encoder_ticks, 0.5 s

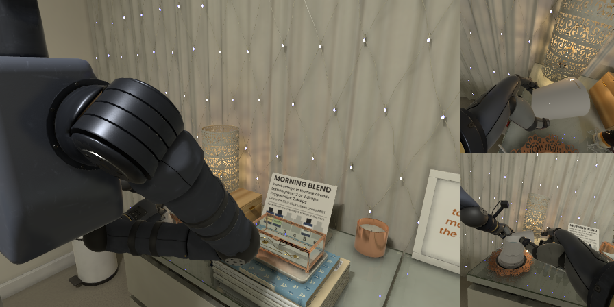R joints 40 7 -113 113 -42 -101 121, 338 116 115, 55 44 -71, 83 -16 54, 23, tips 64 60 109, 19 120 117, 3 77 123, -12 54 108, -22 41 82. L joints 68 53 -118 89 138 24 12, 586 237 40, 31 -68 -67, -91 -41 -1, 66, tips 15 -6 125, 24 -89 125, 6 -87 125, -10 -42 56, -22 -41 52. Torso joints 754. Base. Camera -145 -527 545, 78 55 -28, 57 -82 -1
2501,2130,768,3329,1571,901,3427,23,64,60,109,19,120,117,3,77,123,-12,54,108,-22,41,82,2824,2651,702,3057,3622,2320,2186,66,15,-6,125,24,-89,125,6,-87,125,-10,-42,56,-22,-41,52,754,0,0,2048

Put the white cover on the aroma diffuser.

2501,2130,768,3329,1571,901,3427,18,58,93,82,19,116,119,3,120,123,-17,130,110,-41,114,93,2824,2651,701,3056,3622,2320,2186,52,18,-41,120,23,-70,124,5,-71,122,-10,-44,56,-22,-42,51,754,0,0,2048
